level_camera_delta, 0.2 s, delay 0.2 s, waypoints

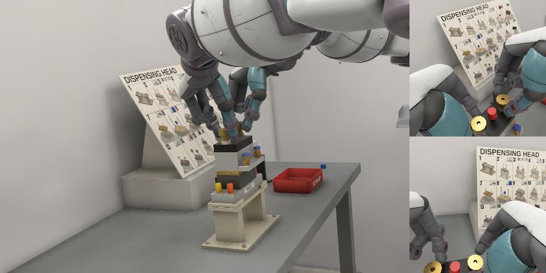R 54 172 1054, -34 91 -24, -56 1 83, 15, tips 21 33 153, 23 84 154, 9 54 93. L 17 173 986, 33 92 23, 57 0 -82, 15, tips 22 -34 153, 23 -83 155, 9 -54 92. Camera 404, -2 18 98, 99 11 0

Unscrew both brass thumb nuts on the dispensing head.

R499501498502532499496t500504500i500495500m500500501 L499500500501532499485t500493498i501508498m500500499
